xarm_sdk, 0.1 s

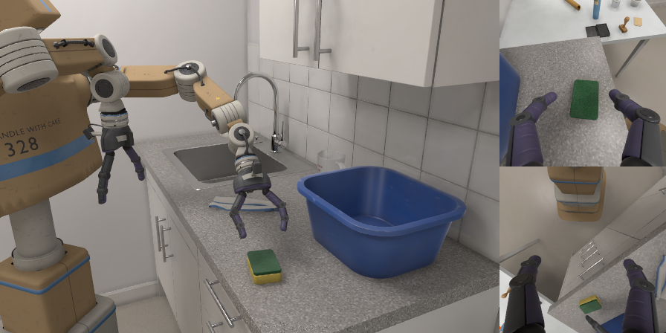R 282 38 198, 0 0 -100, 0 100 0, 126, tips 0 -74 146, 0 74 147. L 611 105 107, 43 -53 -73, -78 -63 0, 82, tips 0 50 146, 0 -49 147. Camera 892 -703 567, -34 88 -34, 93 36 -1
right.set_servo_cartesian([281.7, 38.1, 197.5, -179.9, 0.0, -179.9])
right.set_gripper_position(850)
right.move_thumb(0.0, -74.4, 146.1)
right.move_index(0.0, 73.6, 146.7)
left.set_servo_cartesian([610.7, 105.1, 107.2, -179.8, -42.9, -51.3])
left.set_gripper_position(556)
left.move_thumb(0.0, 49.8, 146.3)
left.move_index(0.0, -49.3, 146.5)

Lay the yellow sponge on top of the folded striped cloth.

right.set_servo_cartesian([281.9, 38.1, 197.5, -179.9, -0.1, -179.9])
left.set_servo_cartesian([611.0, 104.9, 104.3, -179.8, -42.9, -51.3])
left.set_gripper_position(558)
left.move_thumb(0.0, 49.8, 146.2)
left.move_index(0.0, -49.5, 146.5)
